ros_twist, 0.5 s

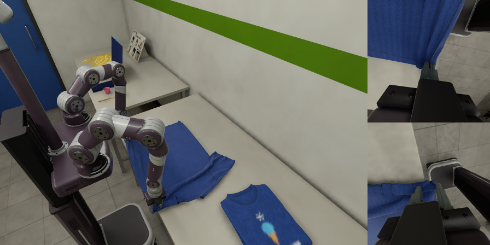R 244 -308 35, -9 6 -99, -100 0 9, 38. L 287 270 26, -5 -2 -100, -100 0 5, 2. Base. Camera 112 -907 1034, 37 69 -63, 86 -51 -5

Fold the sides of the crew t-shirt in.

right_twist: {linear: {x: 0.030, y: -0.010, z: 0.127}, angular: {x: -0.03, y: -0.07, z: 0.00}}
right_gripper: {position: 0.038}
left_twist: {linear: {x: 0.000, y: 0.000, z: 0.000}, angular: {x: 0.00, y: 0.00, z: 0.00}}
left_gripper: {position: 0.000}
cmd_vel: {linear: {x: 0.000, y: 0.000}, angular: {z: 0.000}}
